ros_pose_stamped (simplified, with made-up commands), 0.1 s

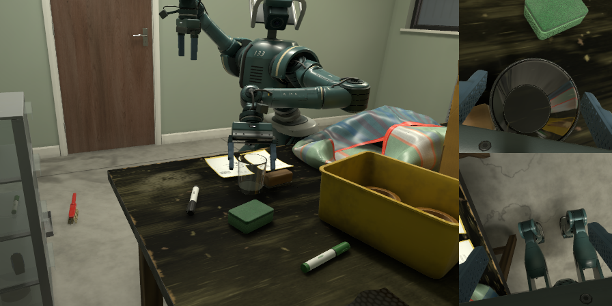R 414 41 314, 0 0 -100, 0 -100 0, 110. L 416 529 75, 28 60 -75, 91 -42 0, 102. Camera 905 1284 450, -45 -82 -36, -88 46 5
right_pose: {position: {x: 0.4145, y: 0.0412, z: 0.3141}, orientation: {x: 1.000, y: 0.000, z: 0.000, w: 0.000}}
right_gripper: {position: 0.1100}
left_pose: {position: {x: 0.4161, y: 0.5288, z: 0.0750}, orientation: {x: -0.788, y: -0.502, z: -0.301, w: 0.192}}
left_gripper: {position: 0.1019}

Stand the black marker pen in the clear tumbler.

right_pose: {position: {x: 0.4145, y: 0.0411, z: 0.3141}, orientation: {x: 1.000, y: 0.000, z: 0.000, w: 0.000}}
left_pose: {position: {x: 0.4158, y: 0.5278, z: 0.0810}, orientation: {x: -0.788, y: -0.502, z: -0.301, w: 0.192}}
